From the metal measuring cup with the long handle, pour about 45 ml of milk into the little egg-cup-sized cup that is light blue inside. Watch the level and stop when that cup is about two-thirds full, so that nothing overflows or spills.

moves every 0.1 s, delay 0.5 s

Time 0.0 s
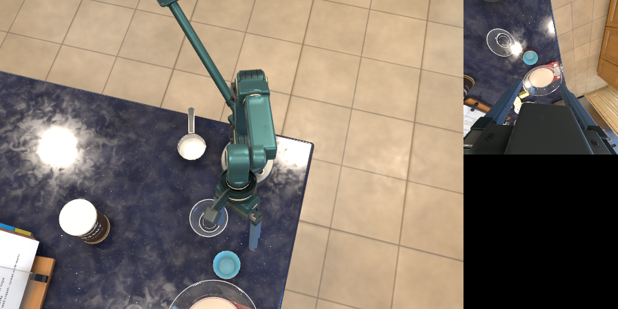C569 R495739293498593463575477438080

hold
R494502501501503500500
R486506502502508499500
R470513506503516498500
R453520511504525497500
R442525520506532496500
R437527528506536495500
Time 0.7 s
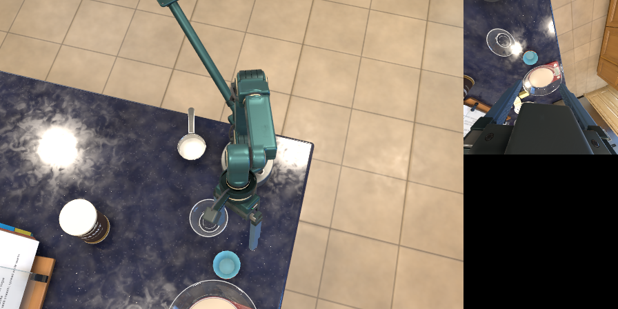C569 R495739293498593463575477438080

R439527536506538494500
R443527543506539494500
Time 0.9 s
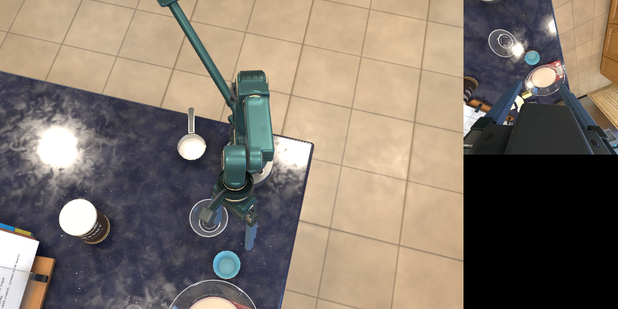C569 R491741294496594465569477432080

R448527550505539494500
R454527555505539493500
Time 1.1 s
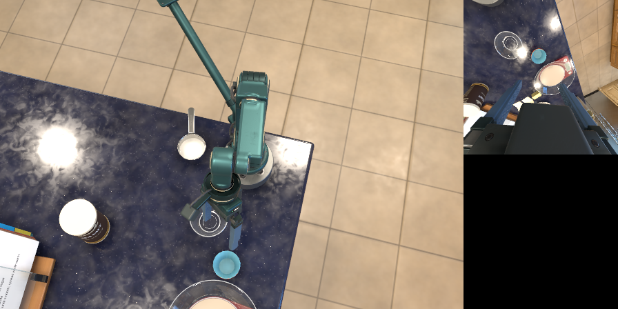C569 R481745297493595469555478420080

R462526560504540493500
R469526564503540492500
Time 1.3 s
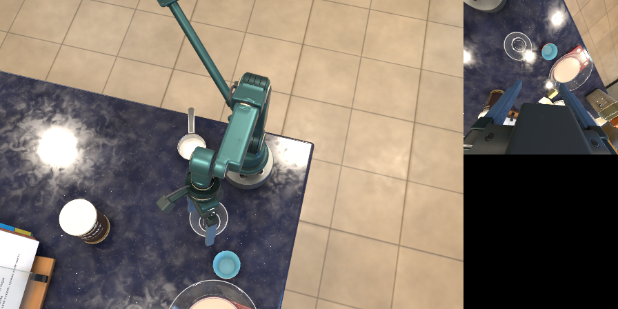C569 R470750303490596474535479409080

R478527567502540492500
R486528569502541492500
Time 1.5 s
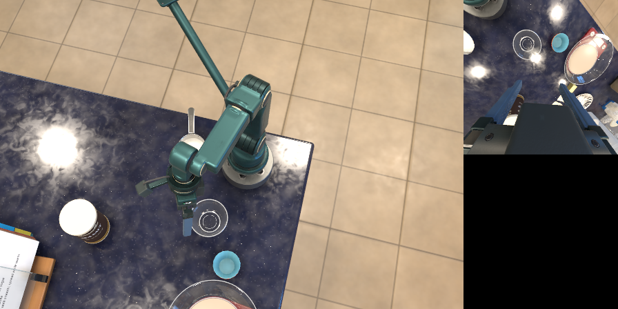C569 R461755311489597480511481403080

R495528570502542492500
R504529569501542492500
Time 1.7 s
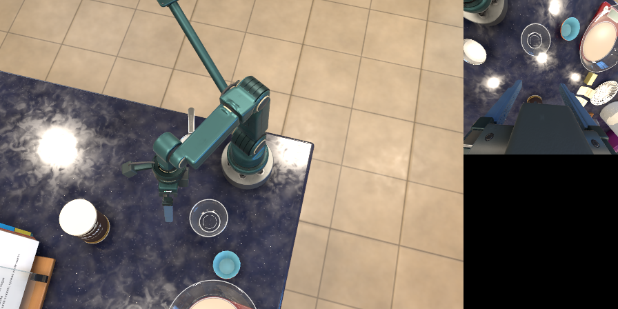C569 R453759322490598484487483402080

R513530567500542492500
R521532564499543492500
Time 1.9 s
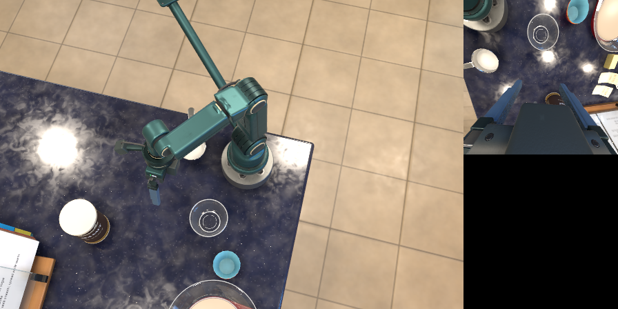C569 R449764333492599487463485408080

R528532559498542492500
R533532552498541492500
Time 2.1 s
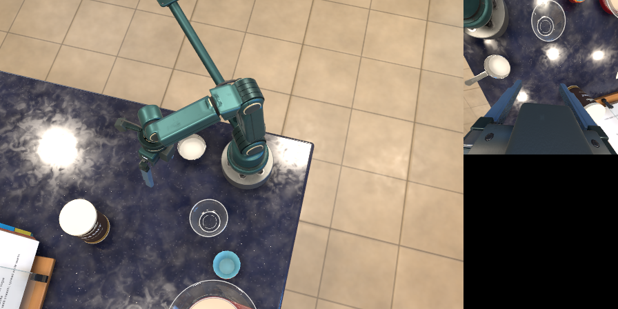C569 R448769345494599489440488421080

R532528540498534493500
R525522527499525495500
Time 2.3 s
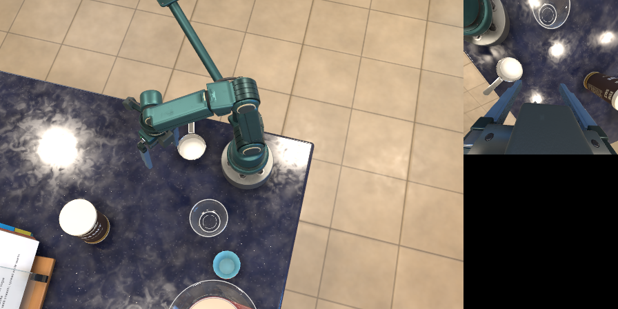C569 R449774357496599490422491439080

R516513515500515497500
R507506507
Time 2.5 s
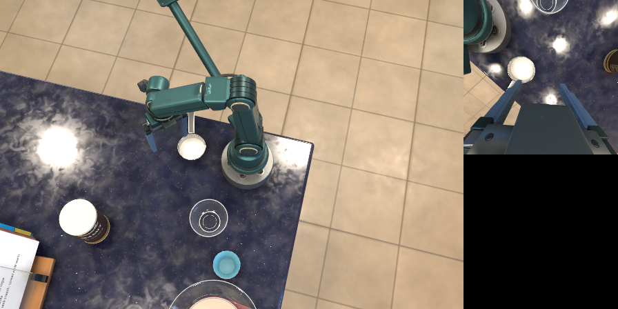C569 R454780368498599488408494461080

R503502503
hold
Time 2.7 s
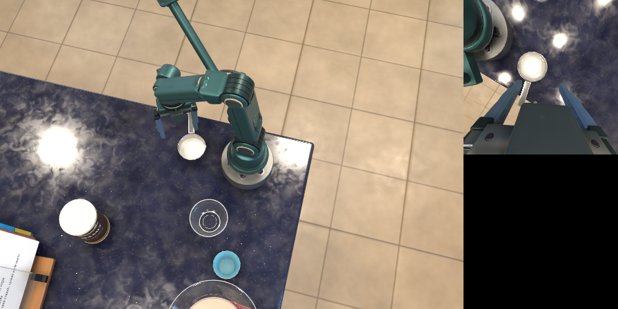C569 R460785376500599486401497483080

hold
hold
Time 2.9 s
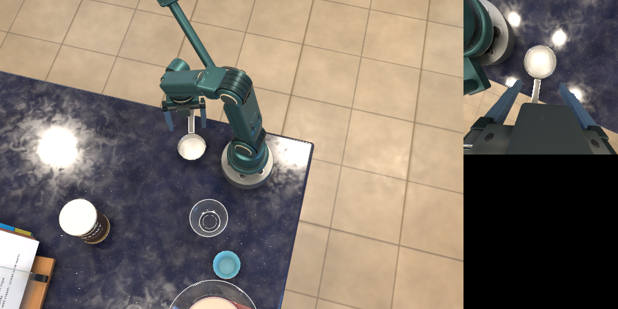C569 R463788379500599485400499495080

hold
R500504499500500500488
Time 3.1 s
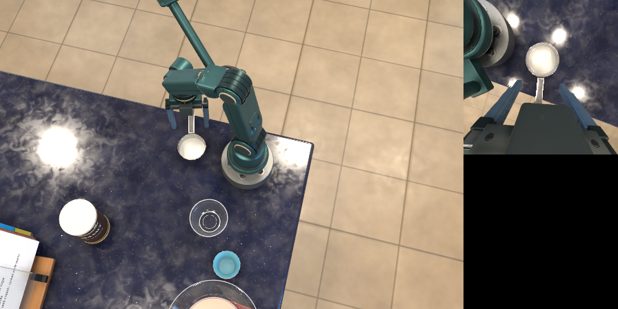C569 R464789380500599486400500497080

R500509499500500500476
R500519497
R500527496500500500488
R500530494
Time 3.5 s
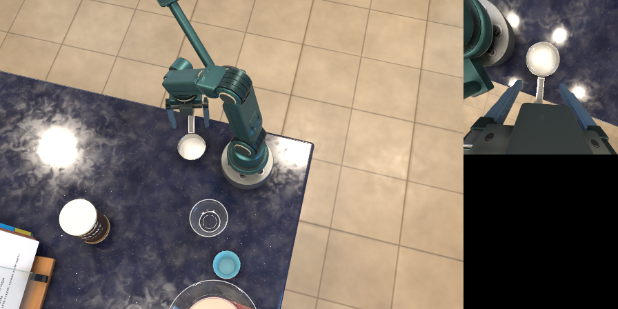C569 R464789380501599486400500497080

R501528494
R501522496
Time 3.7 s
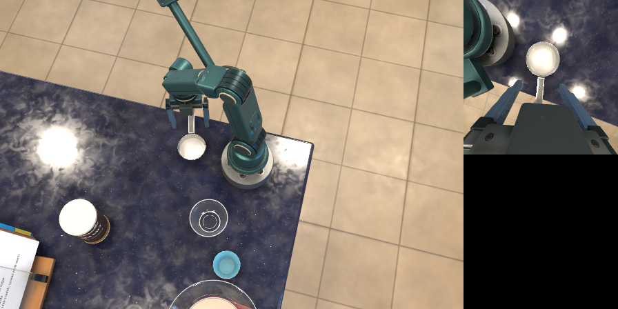C569 R464790380500599486400500497060

R501515497
R500508499
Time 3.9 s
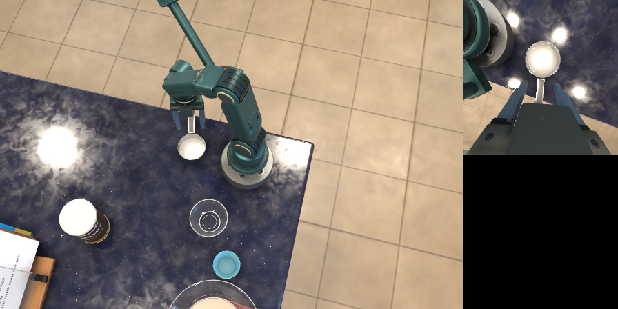C569 R464793379501599486400500497045

hold
hold
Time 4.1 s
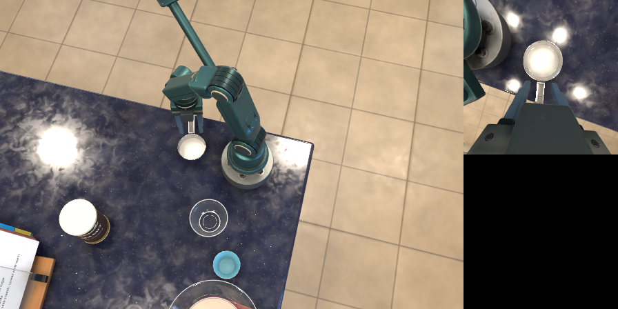C569 R464799378501599486400500497044

R500500500500500500496
hold
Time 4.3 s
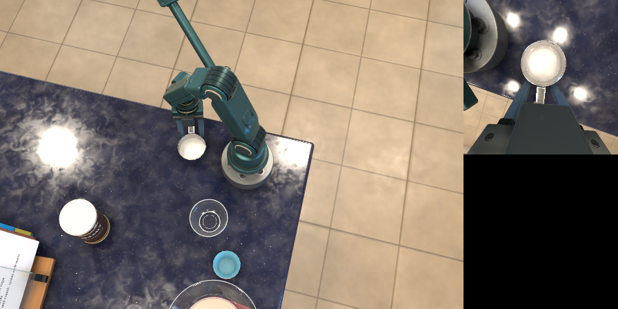C569 R464803377501599486400500497044

R500500500500500500460
hold
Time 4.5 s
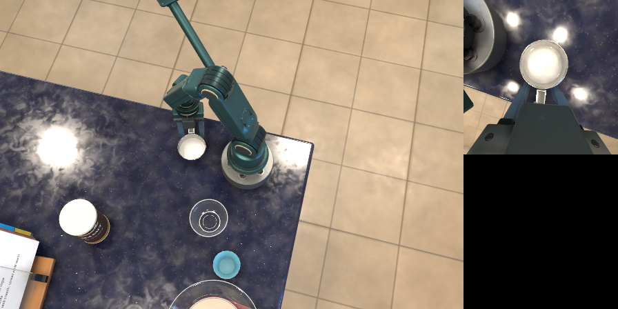C569 R464804377501599486400500497044

hold
hold
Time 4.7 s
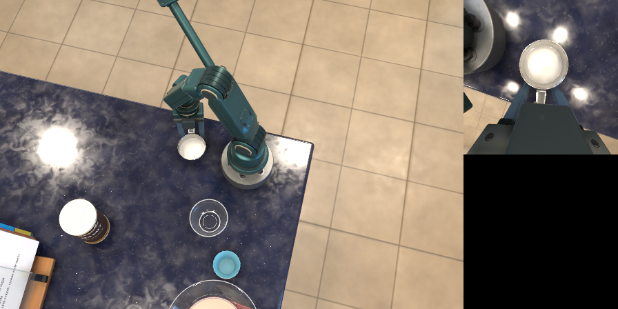C569 R464804377501599486400500497043

hold
hold
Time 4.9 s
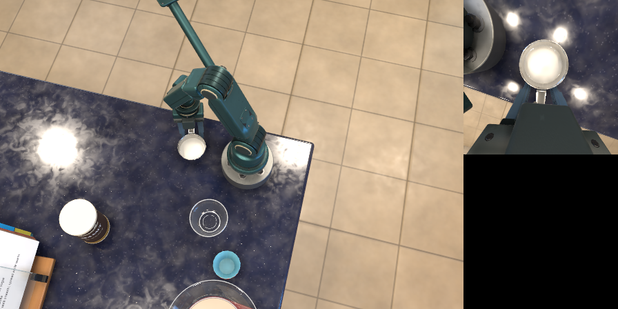C569 R464804377501599486400500497025

R500496499
R500491498500499500500
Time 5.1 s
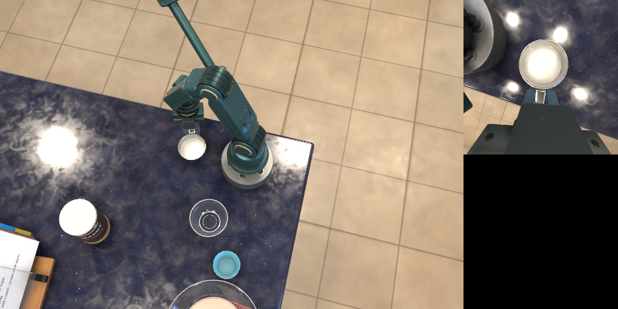C569 R464804377501599486400500497017

R500481495
R500472490500498500500
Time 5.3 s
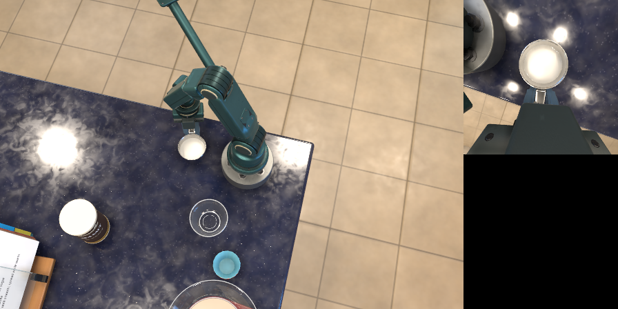C569 R464804377501599486400500497017

R501464479500497500500
R503461467499494500500
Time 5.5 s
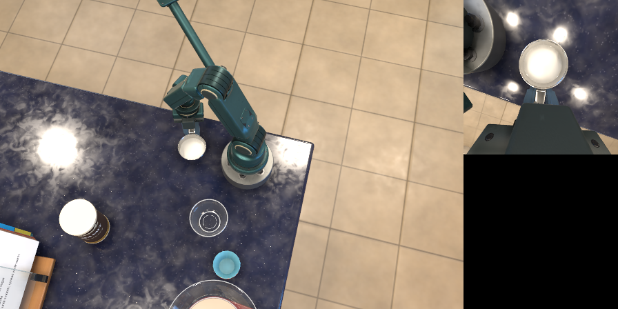C569 R464804377501599486400500497017

R505464454499492500500
R506471445499490500500
